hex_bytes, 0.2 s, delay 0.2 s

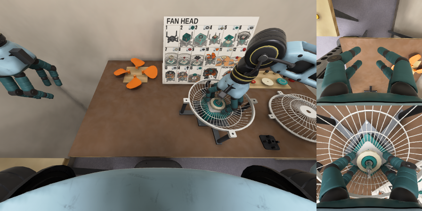R 246 356 242, 0 100 0, -66 0 76, 58, tips 19 -37 131, 19 37 131, -19 37 131, -19 -37 131. L -347 249 223, 0 100 0, 0 0 100, 36, tips 18 26 131, 19 -26 131, -19 -26 131, -19 26 131. Base. Head 0 57. Camera 445, 0 84 54, 100 0 0

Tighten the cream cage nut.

7FD7FC80280180083497C8008737FF80078A800800788801800875800800800800800800800ADC800800800800800800800800800800800800800800800800800
